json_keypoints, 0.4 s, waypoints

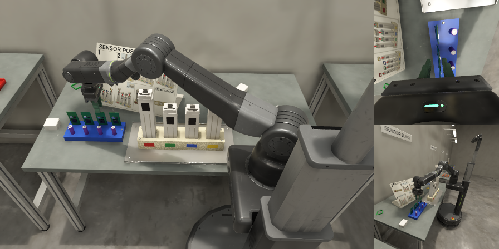R 390 668 133, 0 0 -100, -100 0 0, 28. Base. Camera -469 282 926, 70 0 -72, 2 -100 2
{"arm": {"points": [389.9, 668.4, 252.9, 413.6, 668.5, 132.9, 365.9, 668.3, 133.0]}, "base": [0.0, 0.0, 0.000]}

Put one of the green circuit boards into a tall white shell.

{"arm": {"points": [387.9, 667.8, 235.8, 411.7, 668.0, 115.8, 363.9, 667.6, 115.8]}}
